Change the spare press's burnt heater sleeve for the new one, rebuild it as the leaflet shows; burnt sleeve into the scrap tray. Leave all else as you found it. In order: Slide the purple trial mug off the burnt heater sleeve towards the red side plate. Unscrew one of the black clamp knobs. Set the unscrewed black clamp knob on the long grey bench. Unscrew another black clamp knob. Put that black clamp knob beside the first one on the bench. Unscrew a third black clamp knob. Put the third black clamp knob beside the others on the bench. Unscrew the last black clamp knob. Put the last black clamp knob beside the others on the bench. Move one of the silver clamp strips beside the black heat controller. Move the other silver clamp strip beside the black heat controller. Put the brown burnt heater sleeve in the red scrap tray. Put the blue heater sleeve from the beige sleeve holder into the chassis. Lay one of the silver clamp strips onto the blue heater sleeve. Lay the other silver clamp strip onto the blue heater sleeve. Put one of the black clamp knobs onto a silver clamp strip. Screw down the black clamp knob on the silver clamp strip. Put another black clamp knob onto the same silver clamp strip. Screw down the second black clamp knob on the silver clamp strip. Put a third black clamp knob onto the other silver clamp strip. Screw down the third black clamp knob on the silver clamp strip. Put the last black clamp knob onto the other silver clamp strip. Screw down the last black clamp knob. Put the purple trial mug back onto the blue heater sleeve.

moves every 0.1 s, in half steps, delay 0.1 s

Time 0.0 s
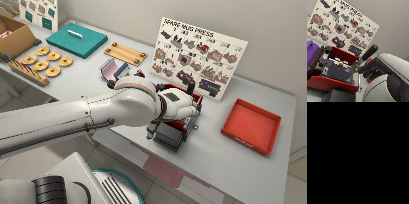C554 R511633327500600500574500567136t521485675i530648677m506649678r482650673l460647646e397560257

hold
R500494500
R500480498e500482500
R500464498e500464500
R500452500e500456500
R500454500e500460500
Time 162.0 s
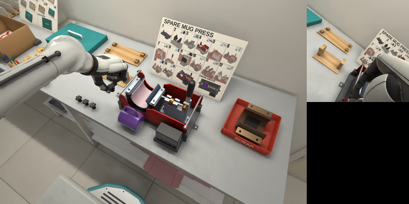C554 R458634370499600500548501587010t521545676i522588678m510564589r486560580l469559572e429544239

R600498514
R600500514
R604500514
R602498514
R602498514
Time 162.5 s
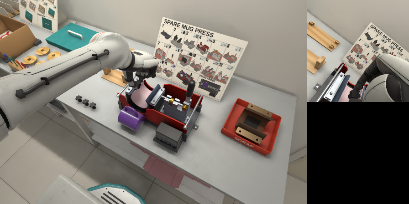C554 R486634374499600499549501587010t521545676i522588678m510564589r486560580l469559572e432544250

R598502514
R592506512
R564520508
R530530502
R508524500
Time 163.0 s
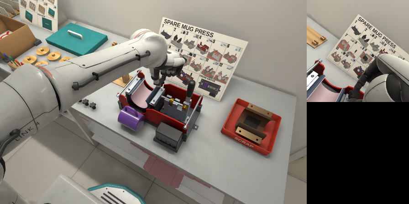C554 R508637377499600499549501587010t521545676i522588678m510564589r486560580l469559572e441546262

hold
hold
hold
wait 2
R498498498
hold
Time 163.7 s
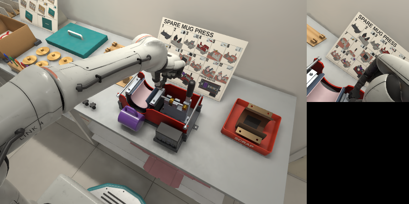C554 R508639377500600500549500587010t521545676i522588678m510564589r486560580l469559572e442547263

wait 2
R500500498
R500502496
R500506496
R500510498
R500512498
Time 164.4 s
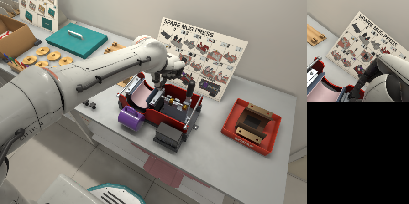C554 R508640377500600500549500587010t521545676i522588678m510564589r486560580l469559572e442547263

R500512498
R500510498
R500506498
R500502498
hold
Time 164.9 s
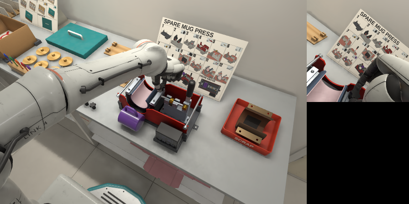C554 R508643377500600500549500587010t521544676i522588678m510564589r486560580l469559572e442547263

hold
Rt501509498i502491498
Rt500501500i500499500
Rt500499500i500501500
Rt500499500i499501500
Rt500498500i500502500
Rt500498500i500503500
Rt500492500i500509500m500498504r500500504l501498504
Ri499507500m500497506r500498505l500498505
Rt500495500m499498511r500496506l501498509
Rm499499510r500498508l501498506
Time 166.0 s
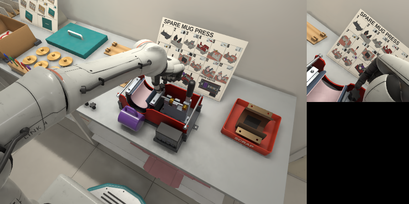C554 R508643377500600500549500587023t521536677i521597678m510562593r486560583l469557575e442547263

Rl500500504
Rm500502505r500500506l500500502
R496498492t500496500i500503500m500501503l500500503
R490496480t500492500i500507500m500501503r500500503l501500502
R486496474t500496500i500503500l501500502
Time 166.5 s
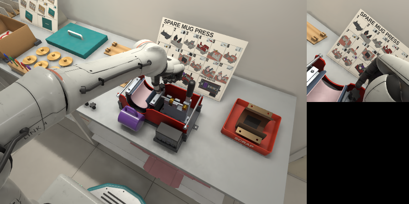C554 R508643377500600500549500587025t521534677i521600679m509562604r486557593l469556583e442547263

R486498474t500493500i500506500l501499501
R494500466t500492500i500508499
R506500452i500506499
R508500446
R494500452i501495500
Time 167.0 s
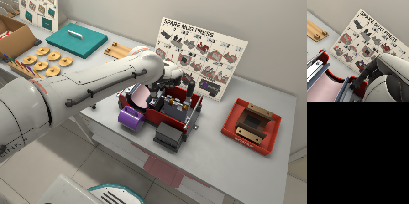C554 R506643369501600500549499587046t521522677i521618678m509562605r486557594l470555585e438545256

R476500470i501493500
R462500494i502493500
R458500518i502493500
R460500538
R474500548i502505501
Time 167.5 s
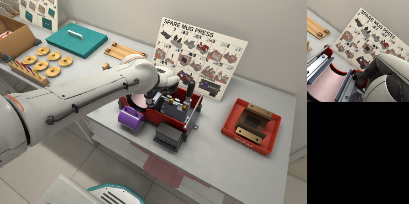C554 R501643363501600501550499586042t521521677i520605677m509562605r486557594l470555585e434544251

R500504544i501511501
R524502528i500512501
R540500506i499513500
R544498482i498511500
R542500460i498506500
